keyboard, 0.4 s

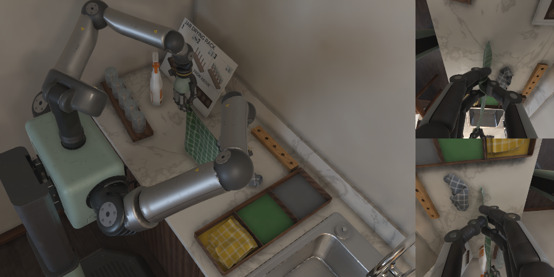R 159 1131 899, -9 99 13, -81 0 -58, 0, tips 0 -7 145, 23 -1 145, 0 11 150, -23 -2 145. L 4 1134 1115, 10 99 -14, 81 0 59, 0, tips 0 2 145, 23 2 145, 0 -14 150, -23 -1 145. Base. Camera 2320, 6 76 64, 100 -8 0

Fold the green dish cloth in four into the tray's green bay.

R> a28 f18 s21 L> a29 f18 s20
